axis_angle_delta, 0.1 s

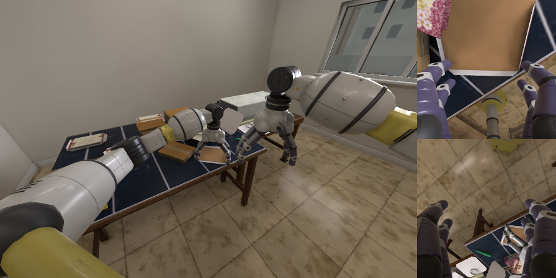R 742 0 251, 0 0 -100, -35 94 0, 202, tips 29 -117 235, 29 116 235, -29 116 235, -29 -116 235. L 892 310 36, 0 0 -100, 23 -97 0, 187, tips 29 107 234, 29 -106 234, -29 -106 235, -29 106 235. Camera 154 35 668, 79 33 -52, 39 -92 0

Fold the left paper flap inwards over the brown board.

right position: 0.0 0.0 0.0
left position: 0.1 -0.2 1.3; rotation: -0.92 -0.39 -0.01 0.5; gripper: 18.8; thumb: 0.0 0.0 0.0; index: 0.0 -0.1 0.0; middle: 0.0 -0.1 0.0; ring: 0.0 0.1 0.0
